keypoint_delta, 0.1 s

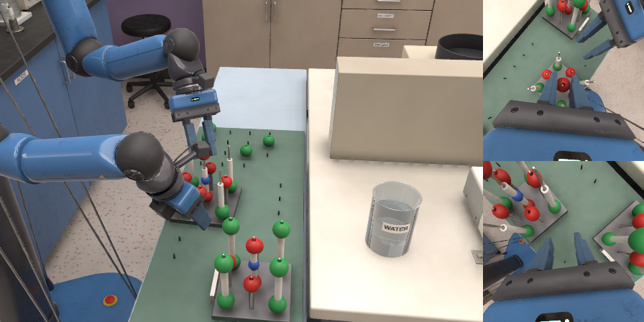R -100 624 719, 30 88 36, 76 0 -65, 41. L -87 556 843, 19 82 -54, -94 0 -34, 26. Base. Camera 714, -1 57 82, 100 2 0

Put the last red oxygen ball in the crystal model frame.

R500500500 L500512500510501503491501497 B500500500
